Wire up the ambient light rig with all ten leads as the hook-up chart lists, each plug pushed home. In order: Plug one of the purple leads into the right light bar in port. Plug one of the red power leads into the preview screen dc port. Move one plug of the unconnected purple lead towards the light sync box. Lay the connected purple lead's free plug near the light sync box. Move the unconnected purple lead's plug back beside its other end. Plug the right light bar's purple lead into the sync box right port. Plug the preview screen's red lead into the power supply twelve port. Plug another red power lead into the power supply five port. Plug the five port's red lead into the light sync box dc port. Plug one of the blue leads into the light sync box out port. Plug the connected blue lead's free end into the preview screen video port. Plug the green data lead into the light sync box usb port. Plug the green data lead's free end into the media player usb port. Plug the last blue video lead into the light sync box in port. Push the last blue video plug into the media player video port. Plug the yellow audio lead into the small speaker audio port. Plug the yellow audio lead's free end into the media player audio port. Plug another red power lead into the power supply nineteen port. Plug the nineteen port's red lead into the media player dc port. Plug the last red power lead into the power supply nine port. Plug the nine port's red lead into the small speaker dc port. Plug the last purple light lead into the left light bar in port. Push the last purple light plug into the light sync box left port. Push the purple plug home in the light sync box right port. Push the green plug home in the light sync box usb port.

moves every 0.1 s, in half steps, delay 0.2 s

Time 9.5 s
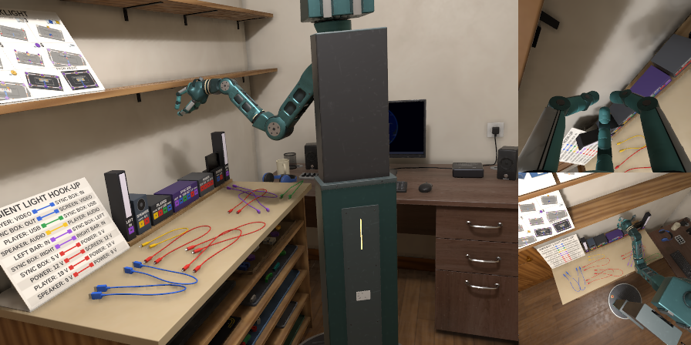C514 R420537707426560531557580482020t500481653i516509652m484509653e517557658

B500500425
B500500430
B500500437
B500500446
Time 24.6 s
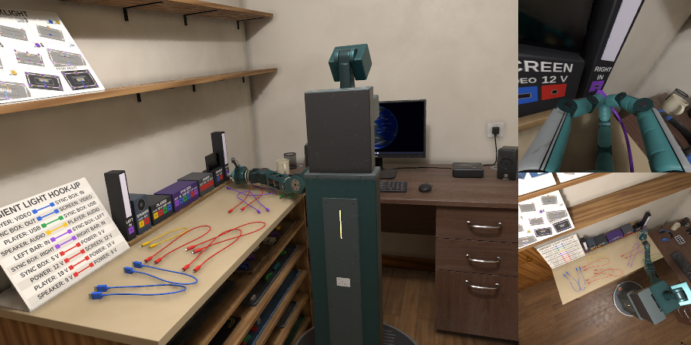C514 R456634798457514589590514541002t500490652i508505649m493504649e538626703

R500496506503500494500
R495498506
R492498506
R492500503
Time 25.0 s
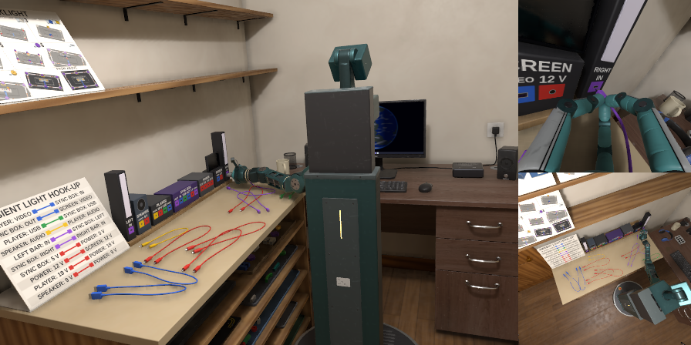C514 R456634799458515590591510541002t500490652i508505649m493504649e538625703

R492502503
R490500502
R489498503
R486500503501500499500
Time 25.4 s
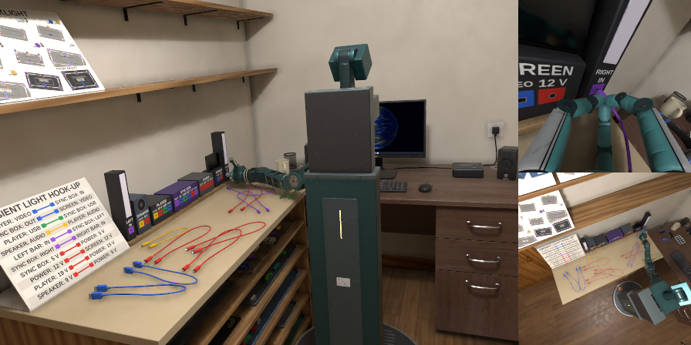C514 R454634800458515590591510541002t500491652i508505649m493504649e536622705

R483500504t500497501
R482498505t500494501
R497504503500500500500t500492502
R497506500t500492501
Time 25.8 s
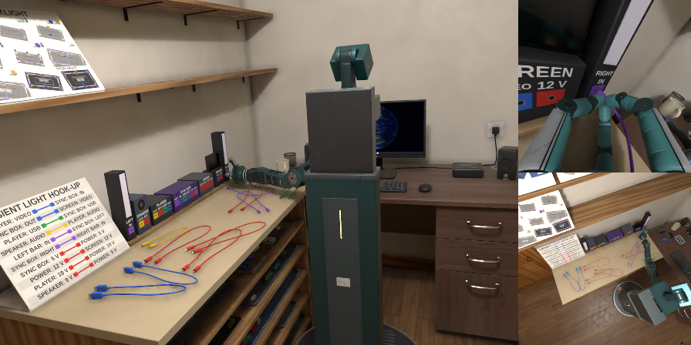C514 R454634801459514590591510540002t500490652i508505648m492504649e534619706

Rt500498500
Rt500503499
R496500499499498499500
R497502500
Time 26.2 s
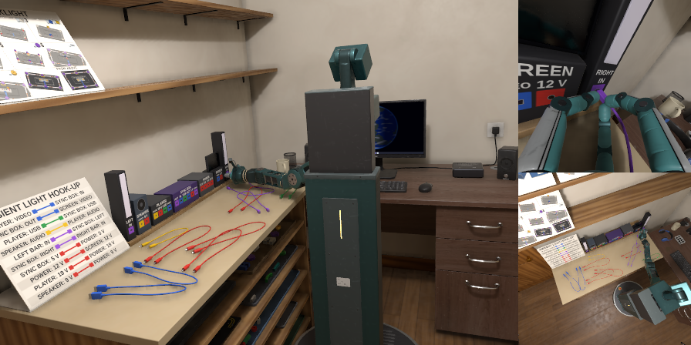C514 R454634801460514590591510539007t500483653i508505648m493504649e535620705

hold
R497500497
R494498495
R491500498
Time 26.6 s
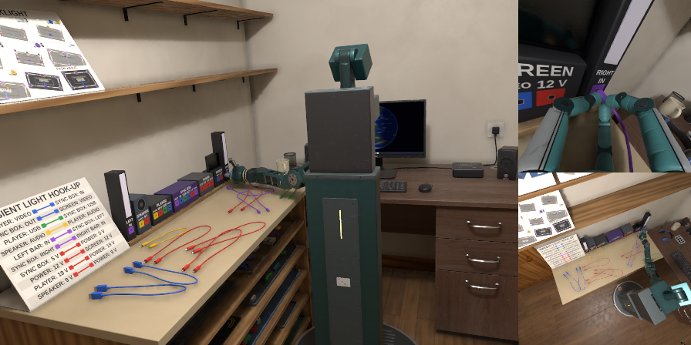C514 R454634801459514590591509540005t500486652i508505648m493504649e535620705

R490500499
R487500502
R485500502
R480502501
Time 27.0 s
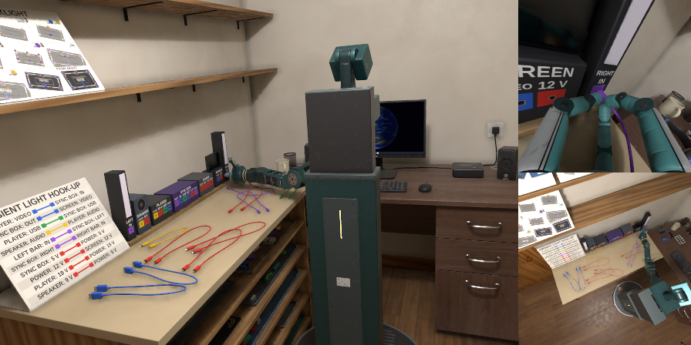C514 R454634801460514590592509539005t500486652i508505648m493504649e535620705

R483500501
R497502500500500500500t500502500
hold
hold
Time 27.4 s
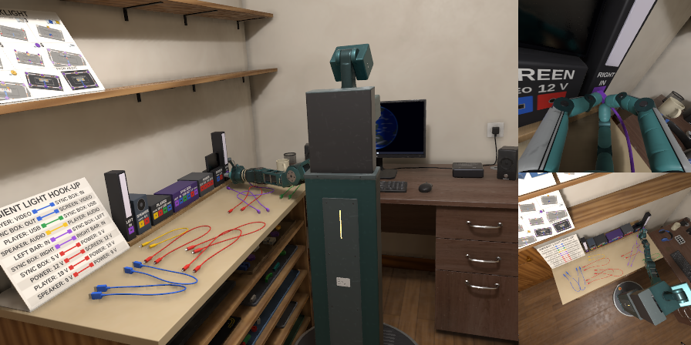C514 R453634801460514591592509539005t500486652i508505648m493504648e533617706

hold
R496502502
R497502503
Rt500495500i507504505m492505505
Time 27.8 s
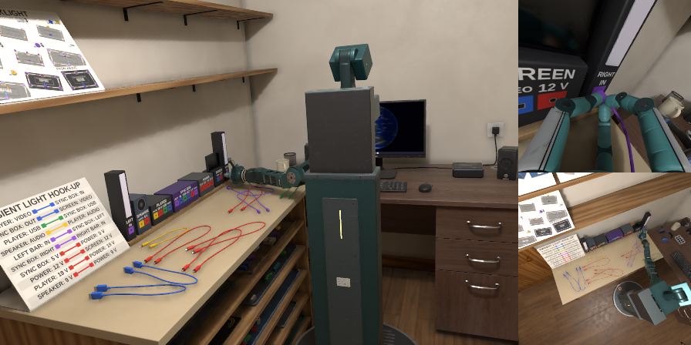C514 R453634801461514591592509538004t500488653i508505648m493504648e534618706

Rt500492500i510506506m489506505
R497500500i511507506m487507506
R505496491t500498500m492505503
R512492475497500500500i501500500m499501500
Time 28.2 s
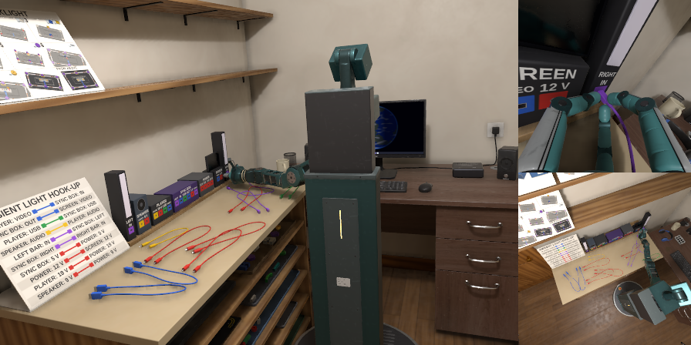C514 R452634801460514591592509539017t500482653i514508652m486508652e534618706

R518486462487500505500i498499499m502499499
R518480462481500509500
R509486487495498509500i498499499m502499499
R496494516514496508500
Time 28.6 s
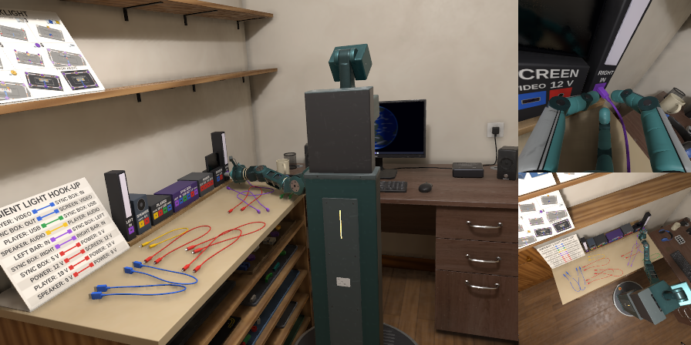C514 R455632795460519590591514538023t500482653i517510653m483510653e537626701

R495494526523494508500
R513472498518486513500
R529442459511474524500
R538426429507464525500
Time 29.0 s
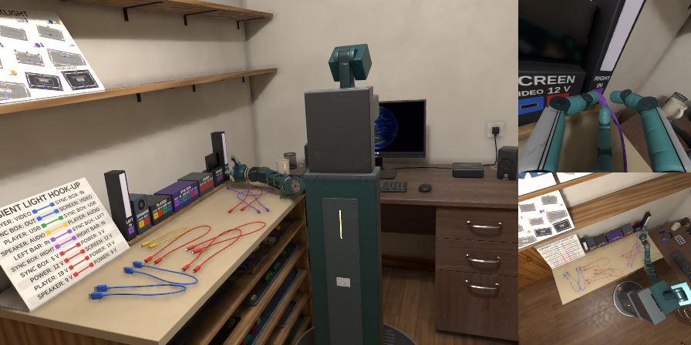C514 R455630797455509589589516543021t500482653i516509653m484509653e538627702

R497496500501500501500
R499494501
hold
hold
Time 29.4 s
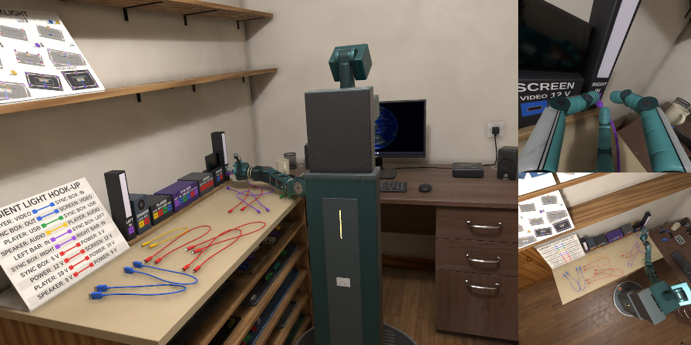C514 R456626796451505587586518547021t500482653i516509653m484509652e540629702

hold
hold
hold
R500498500
R500488500e500488500
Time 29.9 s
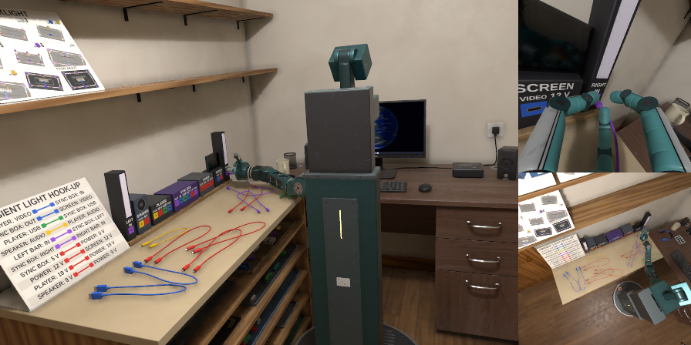C514 R456626796451505587586518547021t500482653i516509653m484509652e540629702

R500472500e500470500
R500456500e500458500
R501448499e500456500
R501446499e500456500
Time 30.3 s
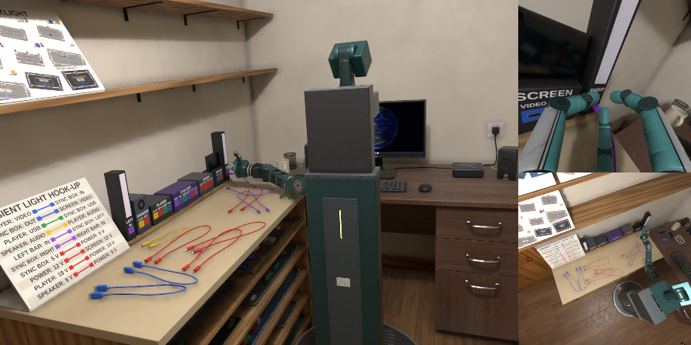C514 R456622796451505587586518547021t500482653i516509653m484509652e540626702

R500452500e500456500
R500458500e500458500
R500462500e500458500
R500472500e500460500
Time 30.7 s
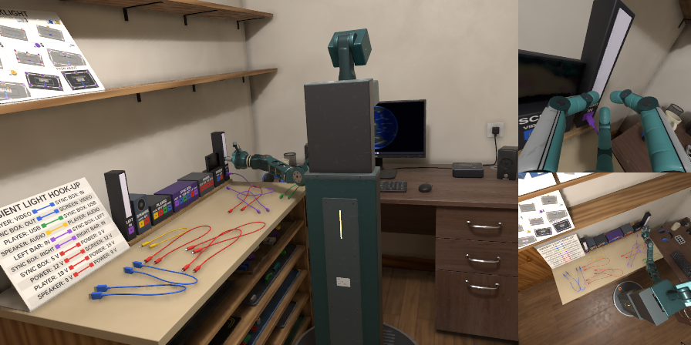C514 R456611796451505587586518547021t500482653i516509653m484509652e540617702

Re500476500
hold
hold
hold
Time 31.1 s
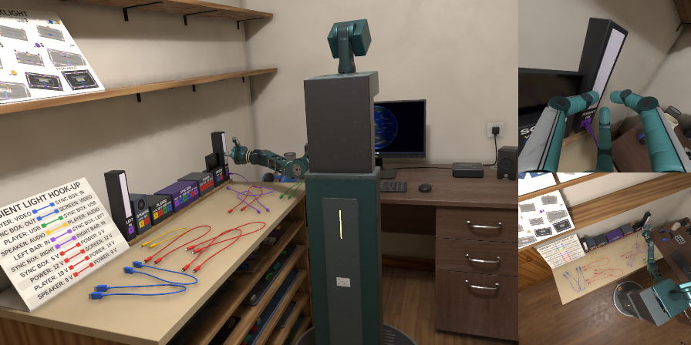C514 R456606795451505587586518547021t500482653i516509653m484509652e540609702

hold
R505496450486480509500
R510496401474460519500
R515506378470454518500
R510510374471456511500
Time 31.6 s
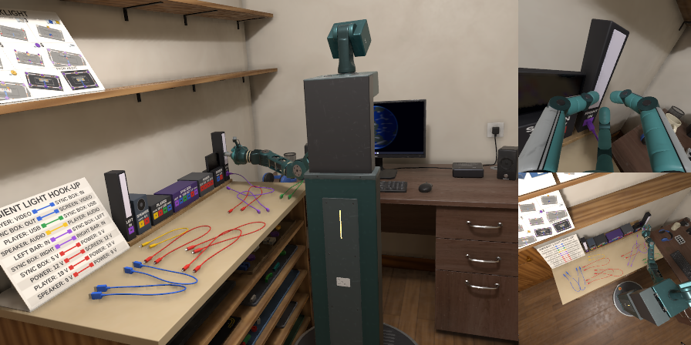C514 R456606792446507584583522551021t500482653i516509653m484509652e542612700

R510518374473458503500
R512520375474458498500
R513520376476458494500
R512518375477458490500
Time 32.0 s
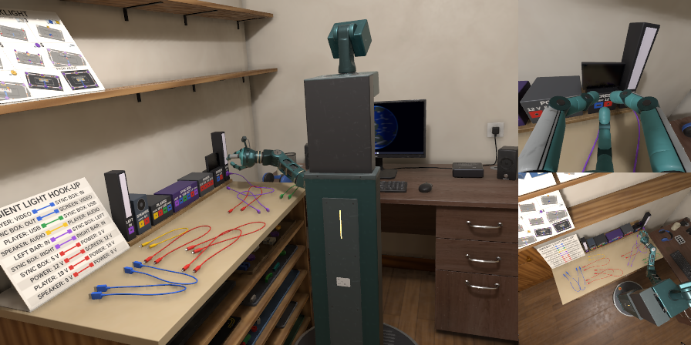C514 R458608764422517560561542567020t500482653i516509653m484509652e551625690

R512516372475458485500
R509516372477460481500
R506516372478460477500
R505516374481458474500
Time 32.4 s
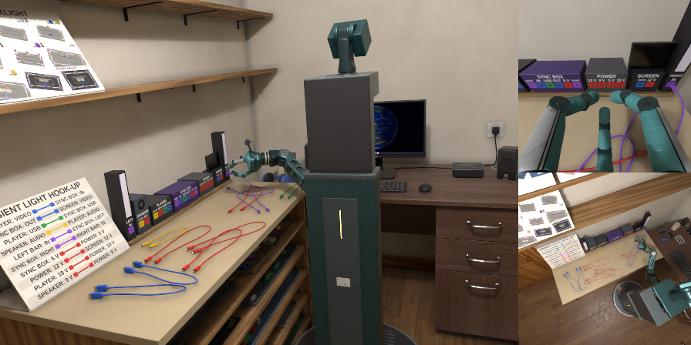C514 R461612736410532530543551575020t500482653i516509653m484509652e556630684

R506516375482456470500
R505514377482454464500
R503512375483452457500
R502512377485450451500
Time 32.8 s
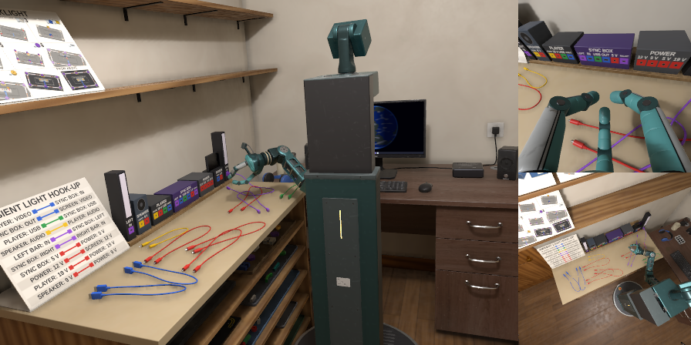C514 R462616709414551498530555578020t500482653i516509653m484509652e554631681

R503514388487452447500
R503514408488458448500
R502508445493474466500
R502502480
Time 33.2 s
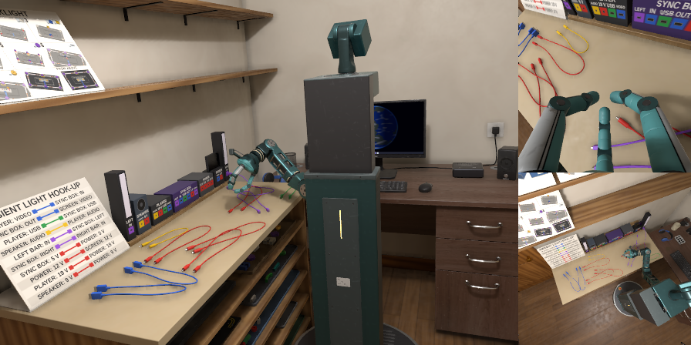C514 R464620682443574466522554581020t500482653i516509653m484509652e543625682

hold
hold
B501500500
B509500500
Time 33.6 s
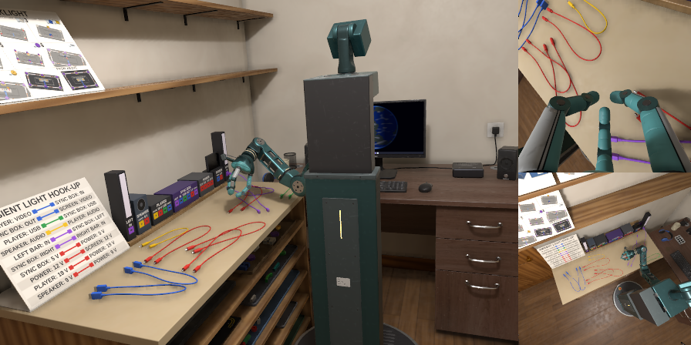C514 R465622675459581458521554582020t500482653i516509653m484509652e537621681

B524500499
B540500499
B549500499
B552500499
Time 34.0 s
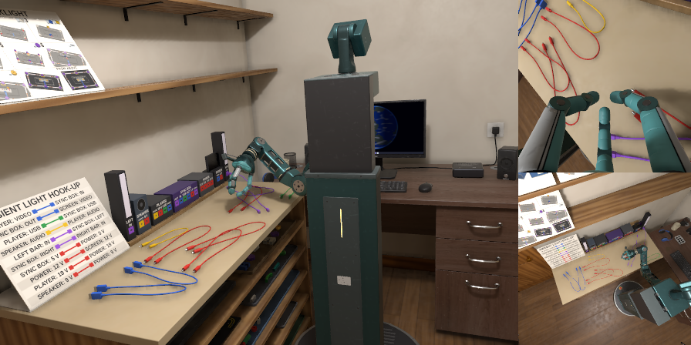C514 R466622678459581458521553582020t500482653i516509653m484509652e539621686

B547500499
B535500499
B519500499
hold
